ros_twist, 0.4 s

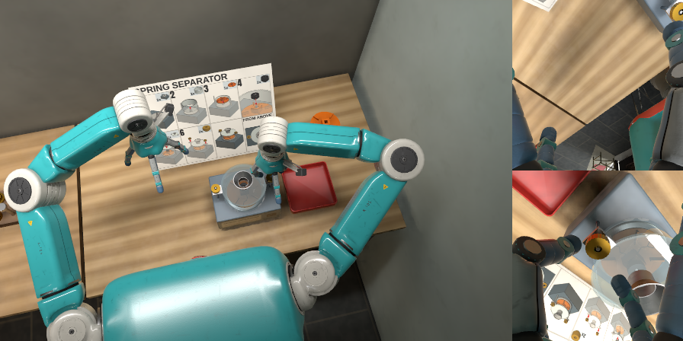R 362 -239 195, 0 0 -100, 0 100 0, 42, tips 0 -28 123, 90 0 114, 0 28 123, -93 0 111. L 416 46 313, 0 0 -100, 0 -100 0, 126, tips 0 73 123, 96 0 109, 0 -73 123, -96 0 109. Base. Camera -77 -110 1246, 39 -8 -92, -21 -98 -1

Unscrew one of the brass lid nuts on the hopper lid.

right_twist: {linear: {x: -0.003, y: 0.001, z: -0.058}, angular: {x: 0.00, y: 0.00, z: 0.00}}
right_gripper: {position: 0.042}
right_thumb: {thumb_x: 0.000, thumb_y: 0.000, thumb_z: 0.000}
right_index: {index_x: 0.000, index_y: 0.000, index_z: 0.000}
right_middle: {middle_x: 0.000, middle_y: 0.000, middle_z: 0.000}
right_ring: {ring_x: 0.000, ring_y: 0.000, ring_z: 0.000}
left_twist: {linear: {x: 0.000, y: 0.000, z: 0.000}, angular: {x: 0.00, y: 0.00, z: 0.00}}
left_gripper: {position: 0.126}
left_thumb: {thumb_x: 0.000, thumb_y: 0.000, thumb_z: 0.000}
left_index: {index_x: 0.000, index_y: 0.000, index_z: 0.000}
left_middle: {middle_x: 0.000, middle_y: 0.000, middle_z: 0.000}
left_ring: {ring_x: 0.000, ring_y: 0.000, ring_z: 0.000}
cmd_vel: {linear: {x: 0.000, y: 0.000}, angular: {z: 0.000}}
